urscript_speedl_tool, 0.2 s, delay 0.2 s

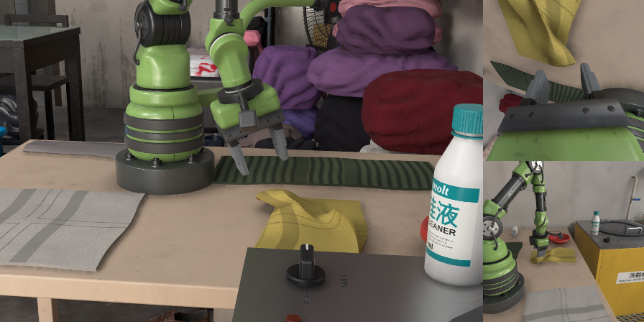R 34 270 938, 30 95 9, -92 32 -22, 54. Camera 1110, 0 28 96, 100 -1 0

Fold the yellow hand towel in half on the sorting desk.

speedl(in_tool([0.008, -0.054, 0.034, -0.19, 0.01, 0.13]), a=5)
rq_move(116)
